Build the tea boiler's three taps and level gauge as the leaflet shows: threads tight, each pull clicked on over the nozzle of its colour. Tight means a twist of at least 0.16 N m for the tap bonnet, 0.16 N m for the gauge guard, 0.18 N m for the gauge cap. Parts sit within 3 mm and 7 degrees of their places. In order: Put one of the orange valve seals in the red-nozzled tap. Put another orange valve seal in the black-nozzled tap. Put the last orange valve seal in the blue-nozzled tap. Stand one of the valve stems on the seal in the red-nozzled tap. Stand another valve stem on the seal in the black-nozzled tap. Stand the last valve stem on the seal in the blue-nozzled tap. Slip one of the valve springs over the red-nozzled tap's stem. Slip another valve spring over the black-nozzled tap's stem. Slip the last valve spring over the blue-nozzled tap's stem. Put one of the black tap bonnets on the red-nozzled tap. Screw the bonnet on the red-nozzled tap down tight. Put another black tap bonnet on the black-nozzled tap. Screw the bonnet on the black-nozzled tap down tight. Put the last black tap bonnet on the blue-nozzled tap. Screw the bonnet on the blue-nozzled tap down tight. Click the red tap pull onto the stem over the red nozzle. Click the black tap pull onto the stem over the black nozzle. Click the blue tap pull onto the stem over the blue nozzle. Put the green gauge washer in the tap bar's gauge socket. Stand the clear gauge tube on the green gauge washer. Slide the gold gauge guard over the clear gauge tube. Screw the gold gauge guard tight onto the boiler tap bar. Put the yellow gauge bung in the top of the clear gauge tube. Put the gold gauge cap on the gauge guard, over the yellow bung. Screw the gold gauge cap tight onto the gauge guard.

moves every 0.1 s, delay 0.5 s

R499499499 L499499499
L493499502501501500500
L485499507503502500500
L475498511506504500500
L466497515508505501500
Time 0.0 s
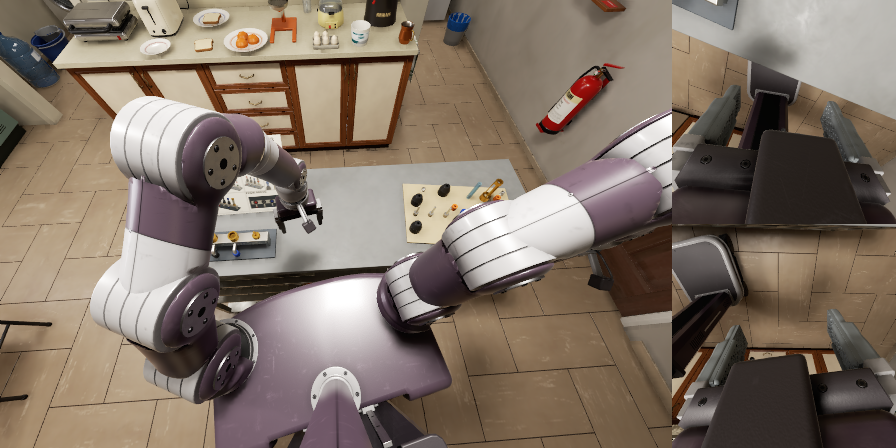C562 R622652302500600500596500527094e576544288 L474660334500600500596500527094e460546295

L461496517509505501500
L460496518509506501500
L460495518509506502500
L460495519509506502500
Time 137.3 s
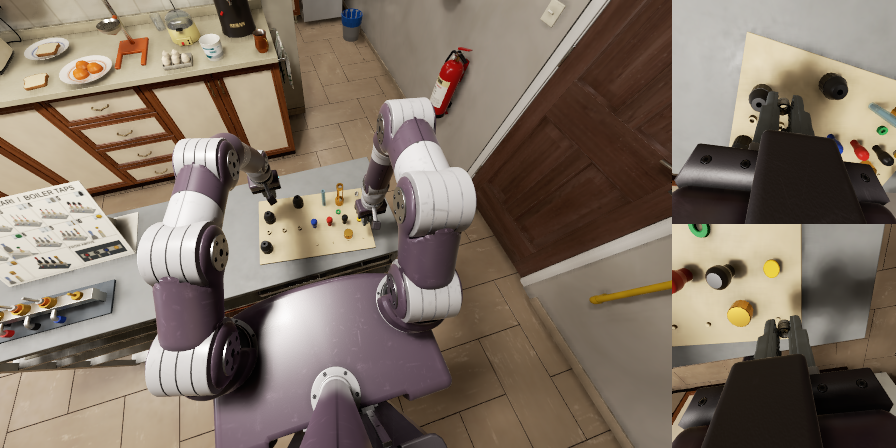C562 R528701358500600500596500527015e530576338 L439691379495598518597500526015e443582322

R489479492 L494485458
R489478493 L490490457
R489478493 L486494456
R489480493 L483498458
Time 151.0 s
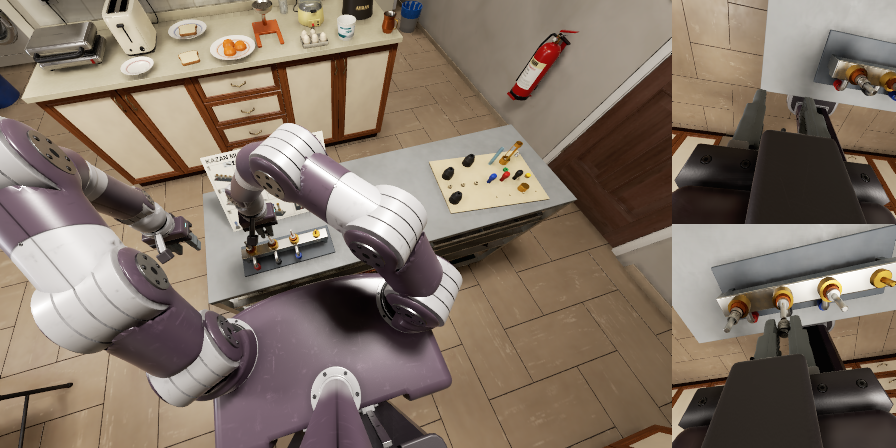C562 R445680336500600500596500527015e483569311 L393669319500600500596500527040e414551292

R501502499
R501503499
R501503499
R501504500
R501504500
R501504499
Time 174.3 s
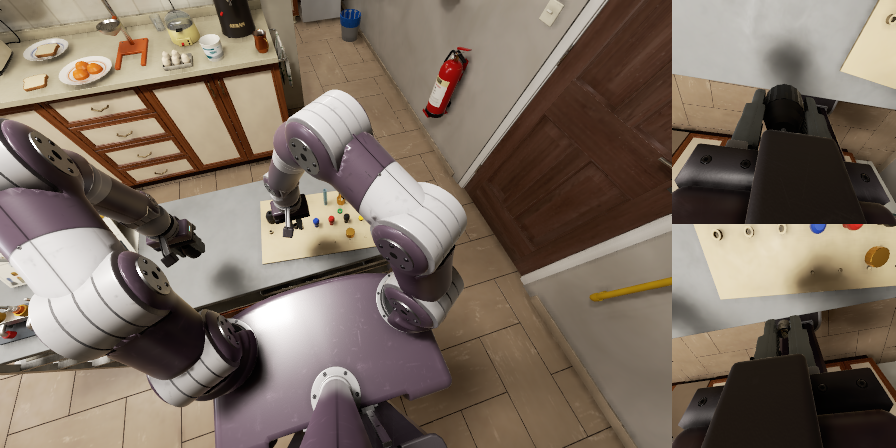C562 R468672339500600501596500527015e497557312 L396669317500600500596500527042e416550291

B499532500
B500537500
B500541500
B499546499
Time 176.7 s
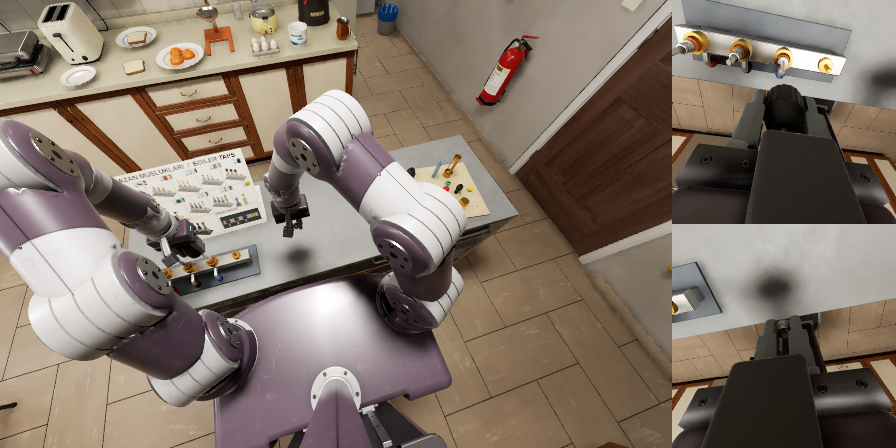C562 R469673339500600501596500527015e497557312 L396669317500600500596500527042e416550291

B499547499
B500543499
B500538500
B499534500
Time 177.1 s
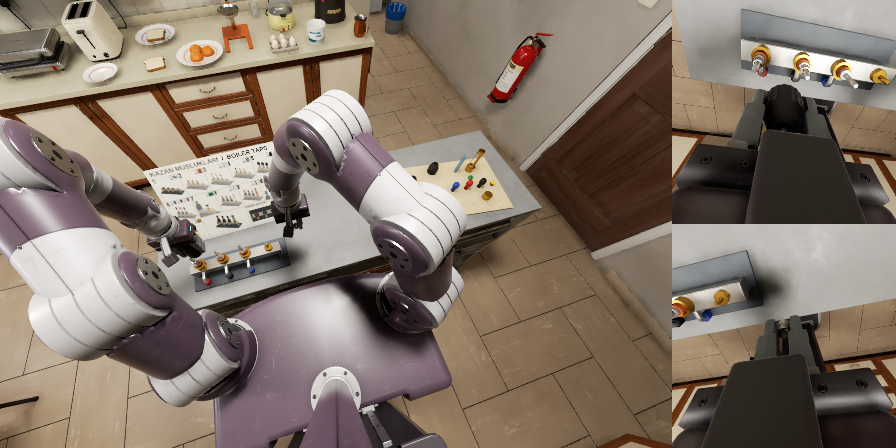C562 R469673339500600501596500527015e498558312 L397670317500600500596500527042e416550291

B499529500
B500524500
B500518500
B500513500
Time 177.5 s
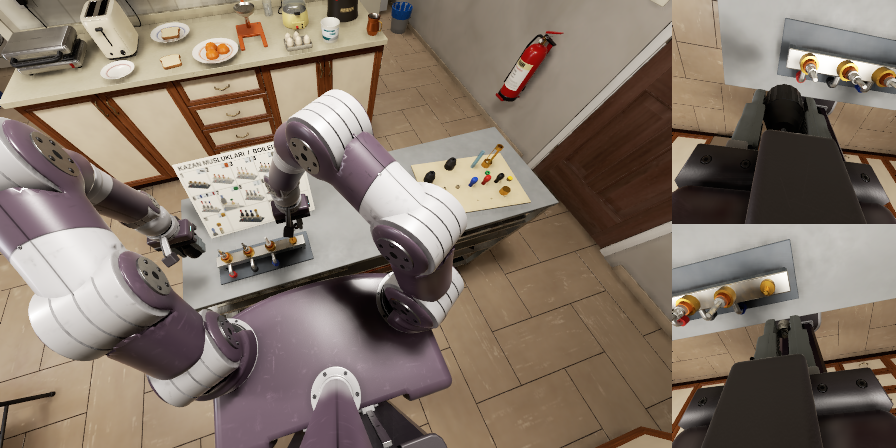C562 R469673339500600501596500527015e498557312 L397669318500600500596499527042e416550292

B500507500
hold
hold
hold
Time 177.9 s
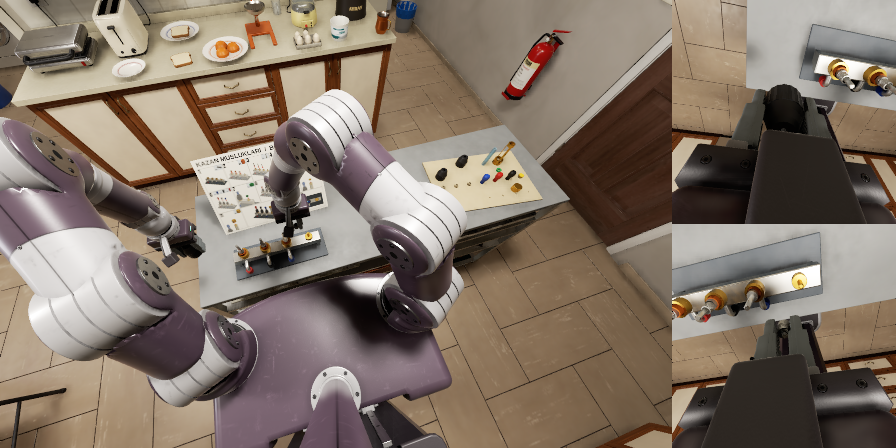C562 R469673339500600501596500527015e498557312 L397670318500600500596499527042e417550292

hold
hold
R496503499
R491507499
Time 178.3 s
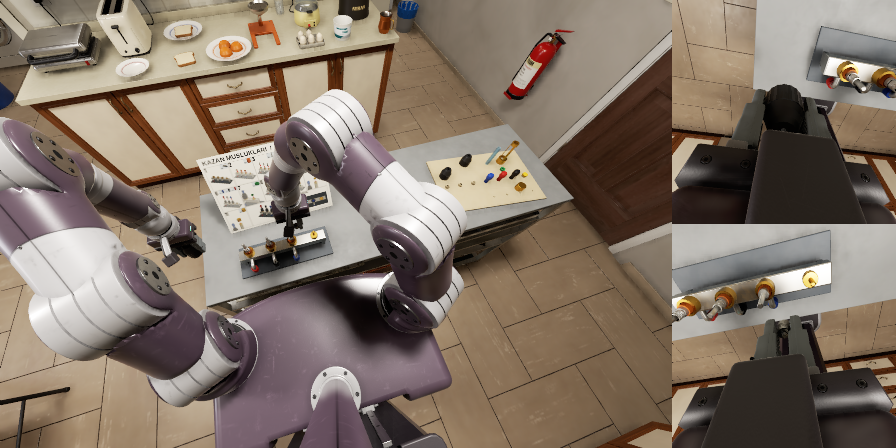C562 R469673339500600501596500527015e498557312 L397670318500600500596499527042e417550291

R486511500
R484513500
R486511500500499500500
R490507500
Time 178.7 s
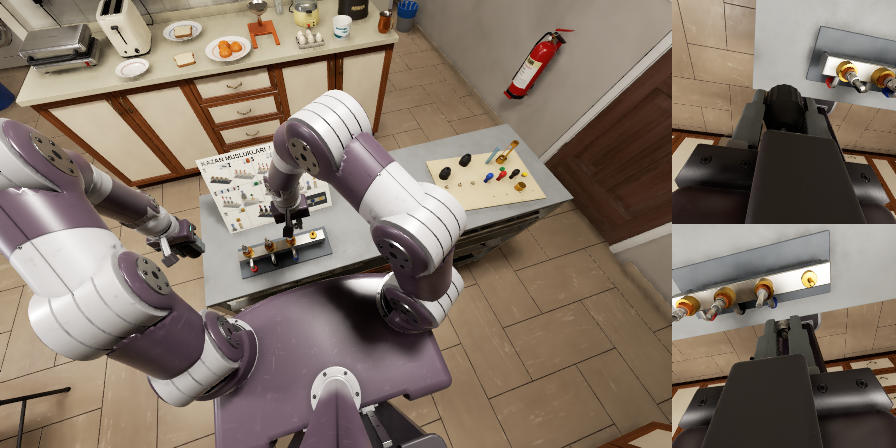C562 R468673339500600501596500527015e497558312 L396669317500600500596500527042e415550291

R496503500
R500500499500500501500
R502499499
hold
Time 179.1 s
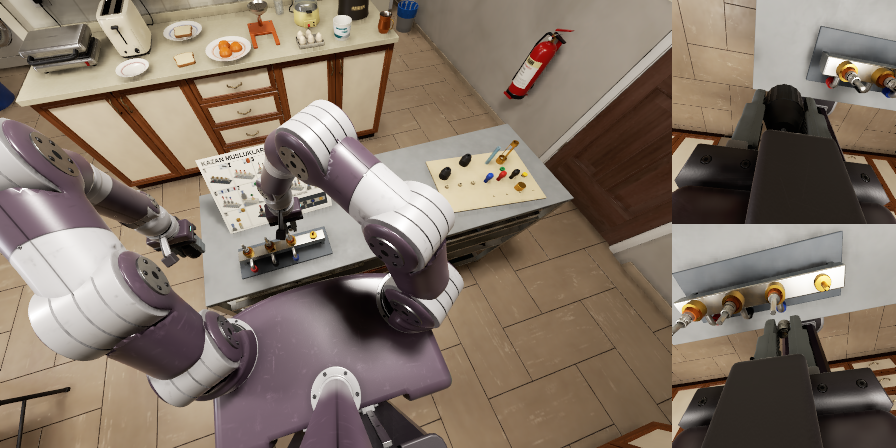C562 R462677339501600500596499527015e492562313 L396669317500600500596500527042e416550291

hold
R502500500
R503501500500500501500
R503502499
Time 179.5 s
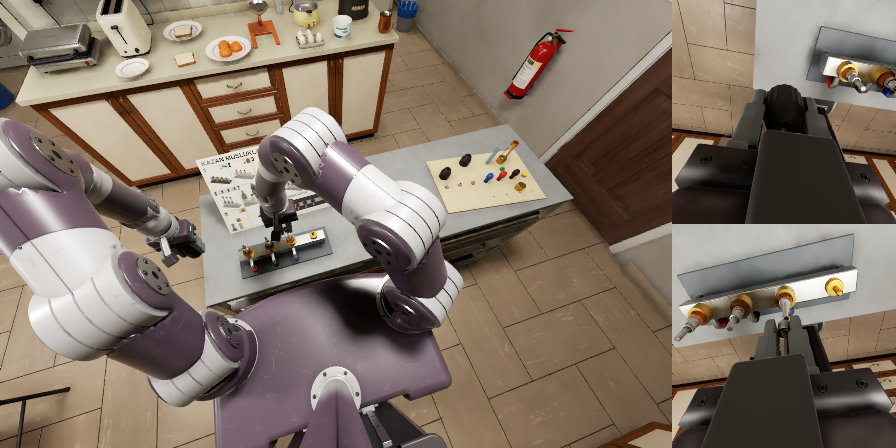C562 R460680339501600500596499528015e490565314 L396669317500600500596500527042e416550291

R502503499
R502504499
R501504500
R501504500
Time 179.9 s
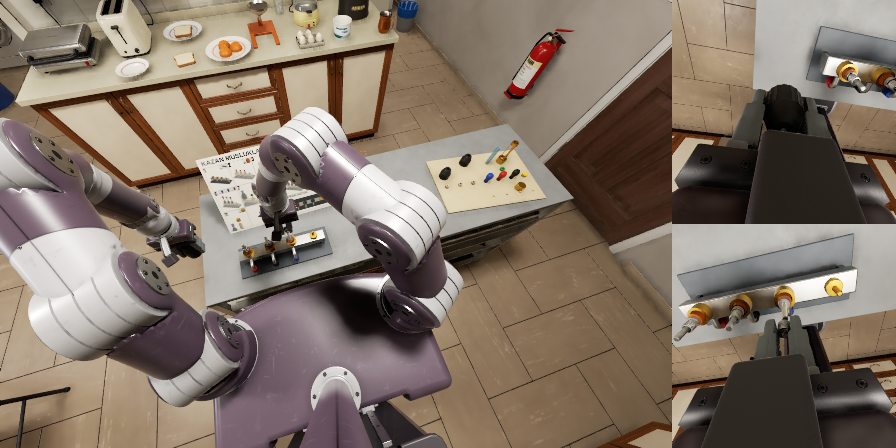C562 R460680339500600500596500528015e491565314 L396669317500600500596500527042e416550291

R501504499
R502504499
R502505499
R501505499
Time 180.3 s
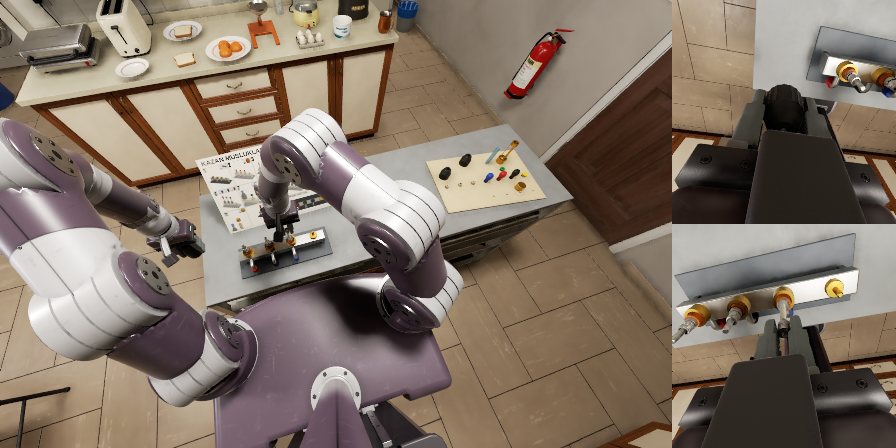C562 R460682339500600500596500528015e490566314 L396669317500600500596500527042e416550291

R501505499
R501504500
R501504500
R501504499
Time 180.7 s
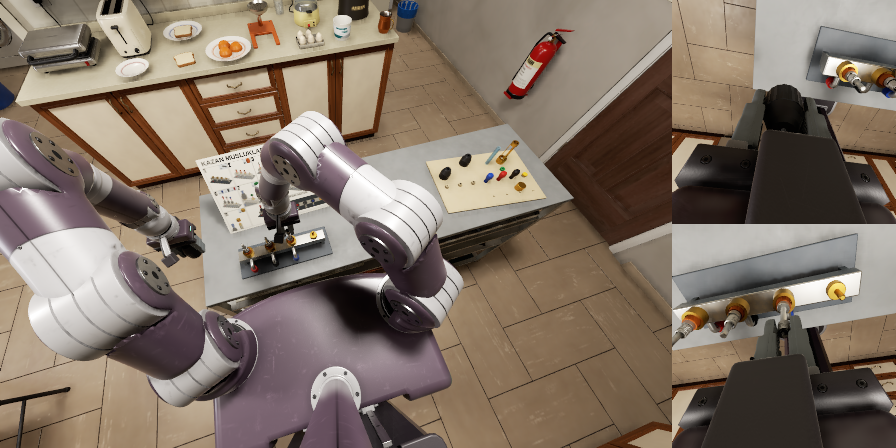C562 R460684339500600500596500528015e490567315 L396669317500600500596500527042e416550291

R502505499
R502505499
R501505499
R500504499
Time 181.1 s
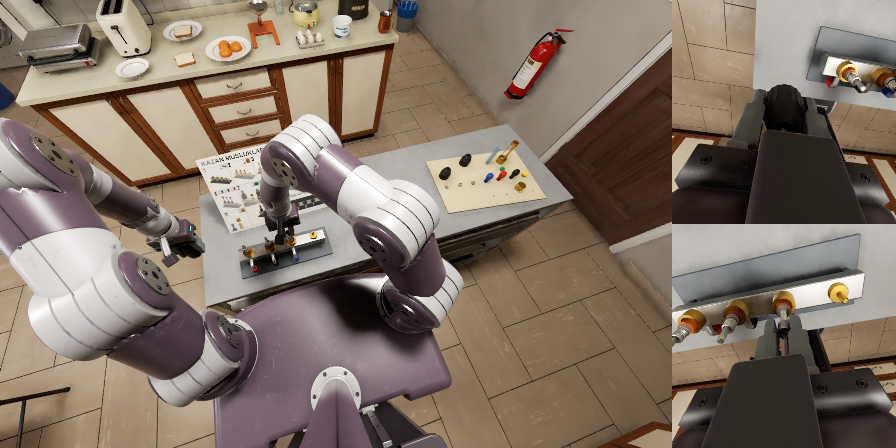C562 R460686339500600500596500528015e489569316 L396669317500600500596500527042e416550291

R501504500
R501504500
R501505499
R501505499
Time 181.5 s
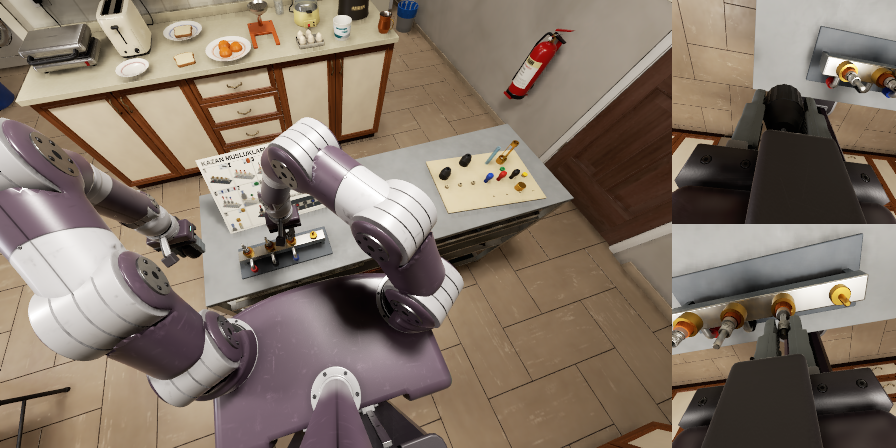C562 R460689339500600500596500528015e488571316 L396669317500600500596500527042e416550291

R502504499
R502504499
R501504499
R501503499
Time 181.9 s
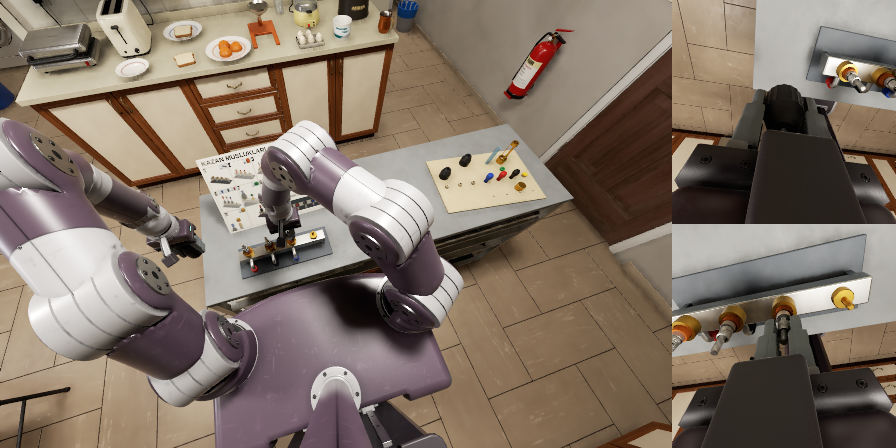C562 R460691339500600500596500528015e487573317 L396669317500600500596500527042e416550291

R501499499
hold
hold
hold
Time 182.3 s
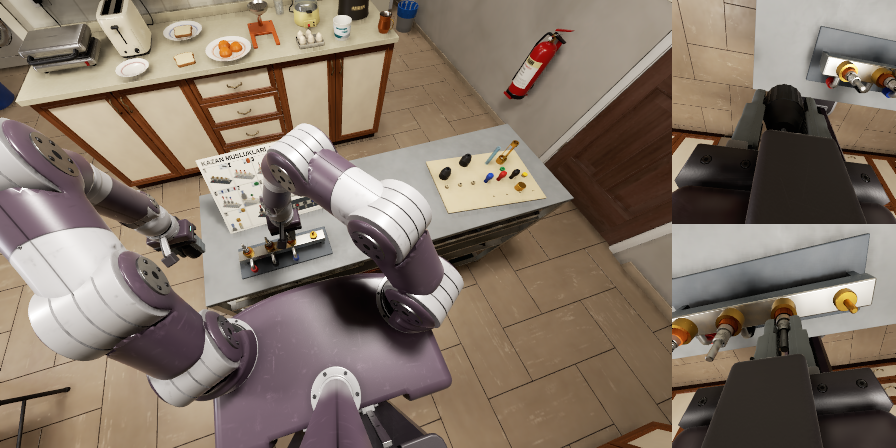C562 R460693339499600500596500528015e487575317 L396669317500600500596500527042e416550291

hold
hold
R502499499500500500512
hold
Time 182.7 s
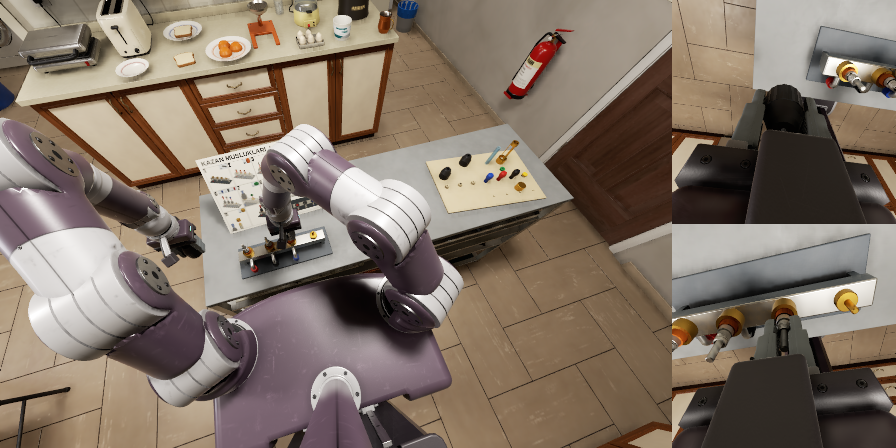C562 R460693339500600500596500528015e487575317 L396670317500600500596500527042e416550291

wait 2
R501498500
R501492499
R501485499 L502499500
R501477499 L507500501
